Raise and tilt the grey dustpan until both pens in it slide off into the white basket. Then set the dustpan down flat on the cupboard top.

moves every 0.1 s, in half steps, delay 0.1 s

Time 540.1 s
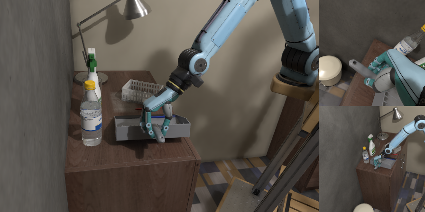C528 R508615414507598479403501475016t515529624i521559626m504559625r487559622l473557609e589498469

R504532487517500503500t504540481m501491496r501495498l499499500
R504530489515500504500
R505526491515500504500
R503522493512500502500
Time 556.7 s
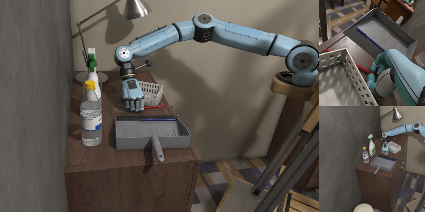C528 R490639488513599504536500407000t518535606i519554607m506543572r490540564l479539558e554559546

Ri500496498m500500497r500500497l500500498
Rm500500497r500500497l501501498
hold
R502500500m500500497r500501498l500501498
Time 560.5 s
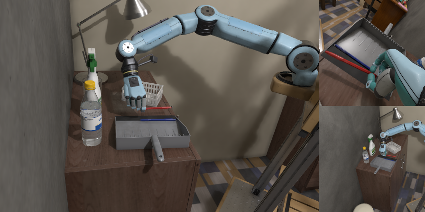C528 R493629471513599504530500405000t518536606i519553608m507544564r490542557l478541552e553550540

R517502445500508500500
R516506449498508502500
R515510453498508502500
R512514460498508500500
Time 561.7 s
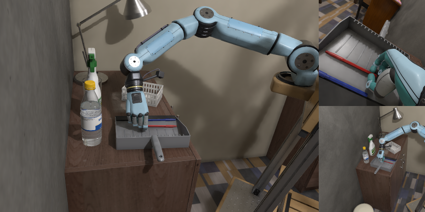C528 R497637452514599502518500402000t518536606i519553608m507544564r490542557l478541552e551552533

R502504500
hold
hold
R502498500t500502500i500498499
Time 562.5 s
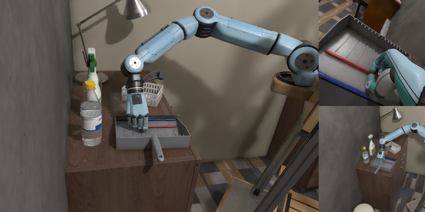C528 R497638452513599502517500402000t517535606i519554608m507544564r490542557l478541552e551552533

Rt500498500i500502500
Rt500495500i499507500m500499503r500500502l500500502
Rt500492502i499511500m500500506r500499504l501498503
Ri499509500m500499507l501497503
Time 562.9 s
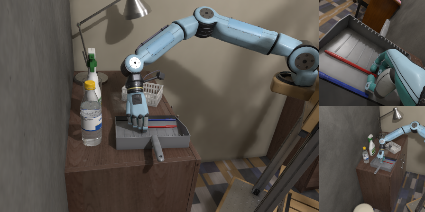C528 R497638452513599502517500402005t517532606i519559608m507544566r490542558l478541553e551552533

Rt500498500m500500506l501498503
Ri499501500m500500504r499500502l500500502
Rl500500502
Rr500500502
Rr500500502l500500502
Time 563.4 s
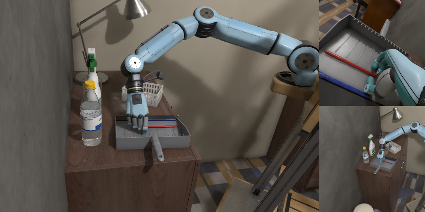C528 R497638452513599502517500402012t517528606i517566608m507544573r490541563l479538558e551552533

Rm500500501r500500502
R502496500
R502492500r500499501l500501501
R502488500r500499501
R502484500
R502480500r500500501
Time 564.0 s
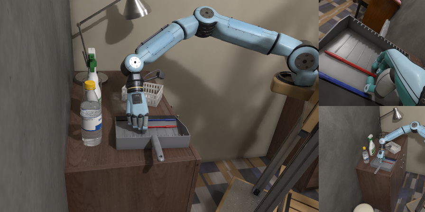C528 R497637452513599502517500402012t517528606i517566608m507544574r490540565l478539560e551551533

R502478498
R503474495500502500500
R503472495498504500500
R503468493498508500500e506486511
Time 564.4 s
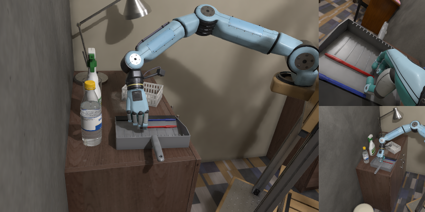C528 R497634452513599502517500401012t517528606i517566608m507544574r490540566l478539560e552549533

R503466493496512503500
R505464491496514503500
R506462489497518505500
R507462483495520505500
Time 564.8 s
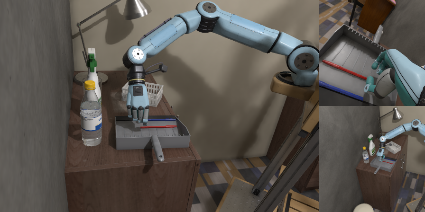C528 R498629451512599500511498401012t517528606i517566608m507544574r490540566l478539560e553546536

R507462479493524505500
R508464476493526507500
R508462474493528507500
R511464470491532508500
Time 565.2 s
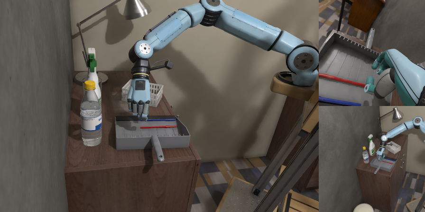C528 R498623447509599495498495400012t517528606i517566608m507544574r490540566l478539560e556539538

R511466466491534508500
R512468464491536509500
R512470460489538510500
R513474457489540510500
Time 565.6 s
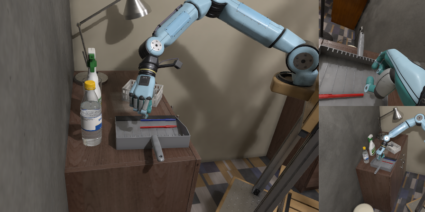C528 R499618442504599490482491402012t517528606i517566608m507544574r490540566l478539560e560529538

R513476455489542510500
R515480453489542510500
R515482453490542512500
R517486453490544512500
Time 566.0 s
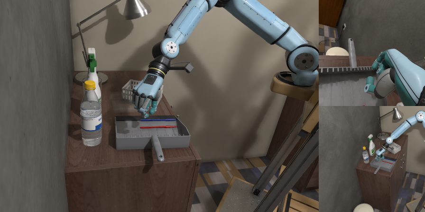C528 R500614435495599484460484410012t517528606i517566608m507544574r490540566l478539560e564518531

R517490453490544512500
R515492453488544512500
R515496455490544512500
R515498457490542512500
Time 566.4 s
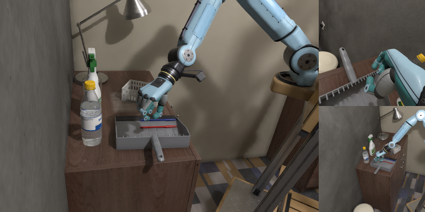C528 R503612425483597480437474426012t517528606i517566608m507544574r490540566l478539560e570506514

R514502459490542512500
R512504462491540509500
R512508464491540509500
R513508466491538509500
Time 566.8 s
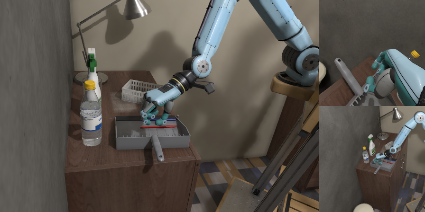C528 R504612419473594479423466446012t517528606i517566608m507544574r490540566l478539560e575501496

R511512470493536509500
R512512474493532509500
R510512476495530507500
R511512480495528507500
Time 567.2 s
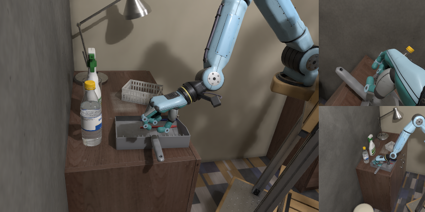C528 R505614413464591481416459465012t517528606i517566608m507544574r490540566l478539560e577502483

R509512480495524507500
R508510485495522505500
R506508487497518505500
R507506491497514505500
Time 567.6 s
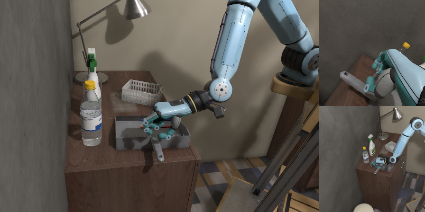C528 R506616410458589484413455479012t517528606i517566608m507544574r490540566l478539560e578505475

R505504493498510502500
R503502495498508502500
hold
hold
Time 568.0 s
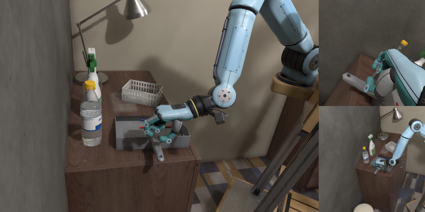C528 R507617409455588486413453486012t517528606i517566608m507544574r490540566l478539560e578507472

R502498500
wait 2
Rt504502501i500503502m499500501
Rt525514503i498521509m499502517r500499504l501499501
Rt542532495i502550506m497527544r498509534l500498513
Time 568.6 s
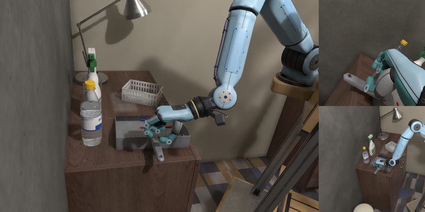C528 R507617408455588486413453487011t518528606i517566608m506544574r490540566l478539560e578507471

Rt542548482i507563493m497579544r494551553l493521539
Rt521555470i510552481m499599513r493595531l483565536
Rt496548469i508527483m501580481r494587500l479578511
Rt487528481i504510490r499549482l485559486
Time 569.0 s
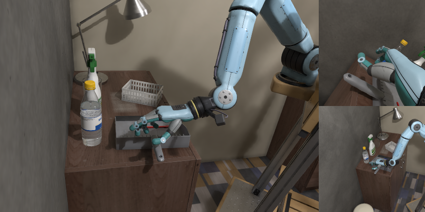C528 R507617408455588486413453487034t569576593i523633607m503616625r484590622l472562601e578508471

Rt493510491i501500499m501511490l495520489
Rt498501501i499483511m500492506r501499500l499506495
Rt503496504i498461514m500466516r502480509l502493505
Rt504494506i497452506m500444511r503458509l506474509
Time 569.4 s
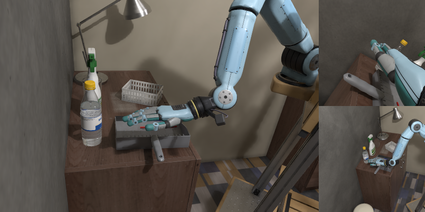C528 R507617409455588486413453487025t559603573i526637602m504650606r483638605l458618590e578507471

Rt504495505i498462496m501450500r503451499l509459505
Rt504496503i499479495m500470494r502463492l508462496
Ri500491497l504478493
Ri500496498m500494497
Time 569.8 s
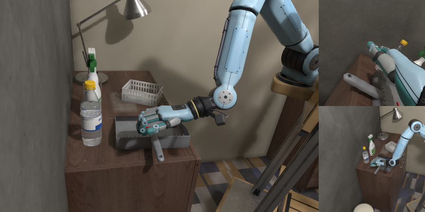C528 R507617409455588486413453487000t563597579i523585607m505590614r486584609l467577596e578507471

Rl501498498
R502500500i500499499
R502502500498500500500
R502508500
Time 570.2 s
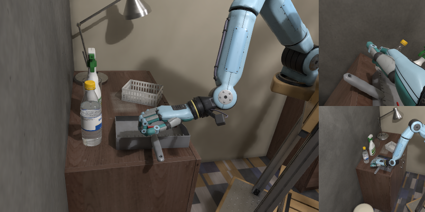C528 R507617409455588486413453487000t564596580i523581605m505584612r487579606l469569591e578508471

R500514500496500501500
R500522498496500499500
R499530496496500499500
R499534496494500499500
